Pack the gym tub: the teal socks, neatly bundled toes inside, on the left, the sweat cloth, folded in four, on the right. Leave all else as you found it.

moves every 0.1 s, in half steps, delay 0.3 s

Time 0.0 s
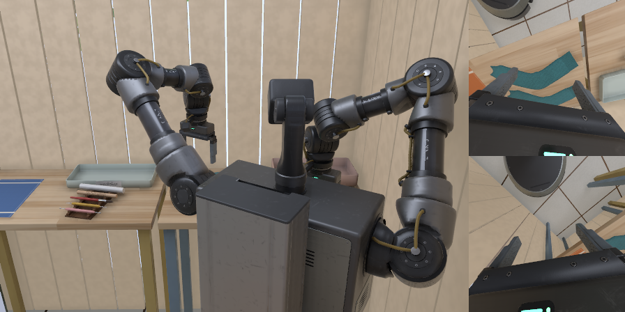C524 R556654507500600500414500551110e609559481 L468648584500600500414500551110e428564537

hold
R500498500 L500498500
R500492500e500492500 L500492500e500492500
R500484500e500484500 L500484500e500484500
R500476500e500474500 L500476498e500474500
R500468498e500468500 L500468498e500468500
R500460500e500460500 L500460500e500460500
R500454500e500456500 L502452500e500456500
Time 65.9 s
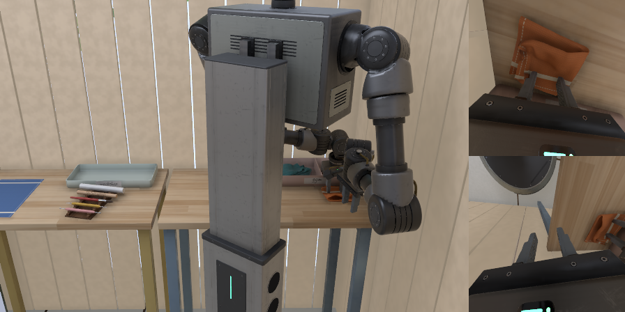C524 R593679556502598518464485592040e595632470 L595697616503599514400504493040e518628597

L516500501e517490510
L516500501500500500500
hold
L504500499
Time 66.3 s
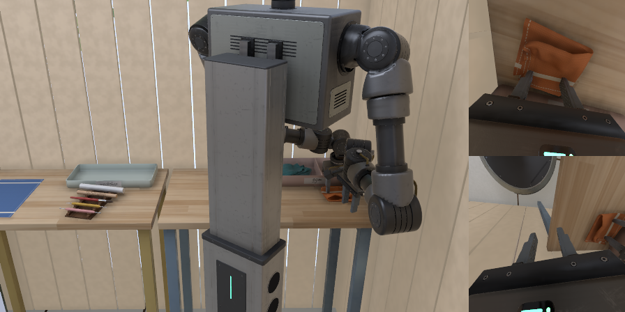C524 R593679556502598518464485592040e596633470 L597696616504599514400505493061e519628598

hold
Le503496510
L501498502500500500497
L498474501
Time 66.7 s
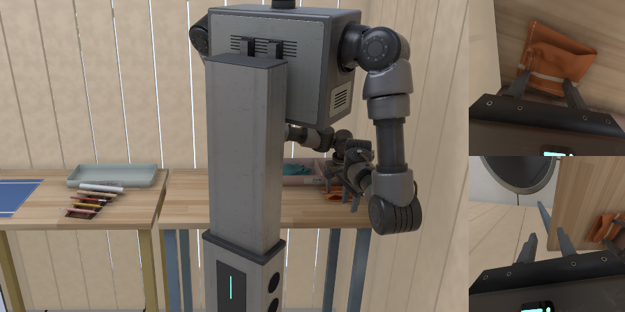C524 R593679556502598518464485592040e596632470 L598696617503599514400504493066e522626600

L495442496500502500490
L475440486500506500482
L452460478500512500469
L437482472500516500500
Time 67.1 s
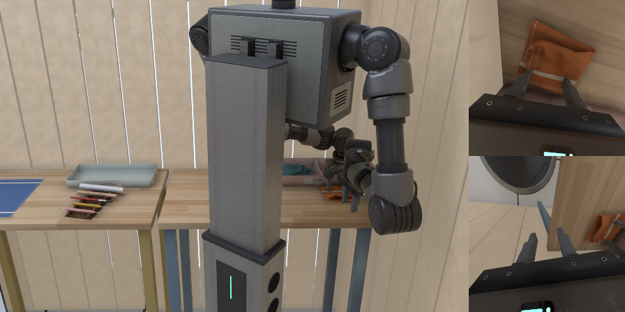C524 R594679556502598517464485592040e596633470 L599693617503599514400504493057e522626601

L436490470500516500500
L456496480500510503500
L480498490
hold
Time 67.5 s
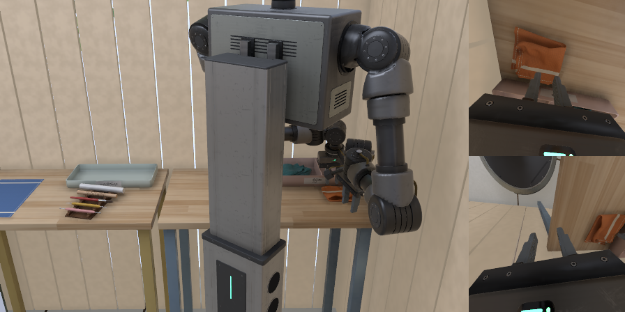C524 R593679556502598518464484592040e595633470 L589685612505599514400505502025e512631595

L500502500
hold
hold
hold
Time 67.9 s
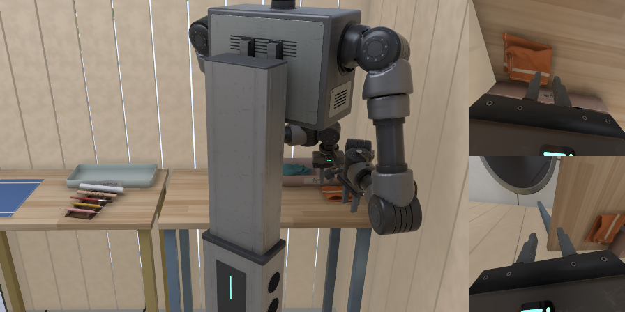C524 R594679556502598518464484592040e596632470 L585685610504599514400504505025e507633592

L498528497502494499500
L496558495500488497500
L493566498499490498500
L497552500
